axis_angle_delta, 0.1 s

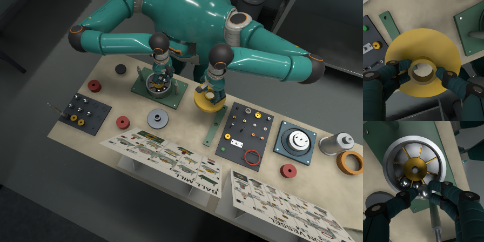R 329 3 99, 1 -1 -100, -92 39 -1, 16, tips 0 -18 145, 12 16 146, -12 15 146. L 361 228 184, 0 0 -100, -50 -87 0, 36, tips 0 27 145, 12 -26 146, -12 -27 146. Base. Camera 756 271 917, -31 -13 -94, -39 92 0

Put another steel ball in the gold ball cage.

right position: -0.7 0.4 -1.3; rotation: 0.44 0.61 0.66 0.7; gripper: 0.2; thumb: 0.0 1.1 -0.5; index: 0.0 -0.9 -0.3; middle: 0.0 -0.9 -0.3
left position: 0.0 0.0 0.1; gripper: 2.2; thumb: 0.0 -2.4 -0.9; index: 0.0 1.9 -0.6; middle: 0.0 2.0 -0.7
base: 0.0 0.0 0.0
